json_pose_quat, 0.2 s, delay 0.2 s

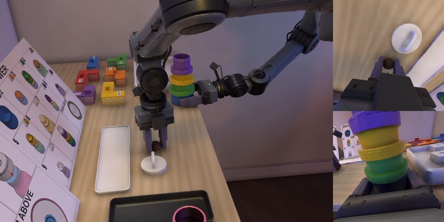R 479 -18 20, 86 51 -9, 51 -86 0, 81. L 455 280 21, 0 0 -100, 76 65 0, 32. Base. Camera 156 955 557, 31 -81 -50, -94 -35 -3
{"right": {"position": [0.479, -0.018, 0.020], "rotation": [0.178, -0.712, -0.195, -0.651], "gripper": 0.081}, "left": {"position": [0.455, 0.280, 0.021], "rotation": [0.001, -0.417, -0.909, -0.001], "gripper": 0.032}, "base": [0.000, 0.000, 0.000]}

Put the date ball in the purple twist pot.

{"right": {"position": [0.480, -0.018, 0.020], "gripper": 0.073}, "left": {"position": [0.456, 0.280, 0.026], "rotation": [0.001, -0.413, -0.911, -0.001], "gripper": 0.029}}
